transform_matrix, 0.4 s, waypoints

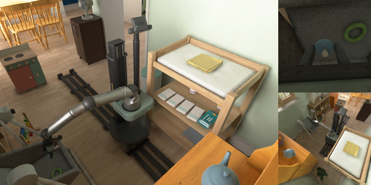R -51 -727 409, 0 -20 -98, 100 0 0, 46. Base. Camera 971 -728 1689, -57 50 -65, 66 76 1
matrix: -0.004 1.000 -0.002 -0.051 0.981 0.003 -0.196 -0.727 -0.196 -0.002 -0.981 0.409; gripper: 0.046
base: 0.000 0.000 0.000

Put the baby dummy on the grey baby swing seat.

matrix: -0.004 1.000 -0.002 -0.051 0.978 0.004 -0.206 -0.745 -0.206 -0.003 -0.978 0.360; gripper: 0.038
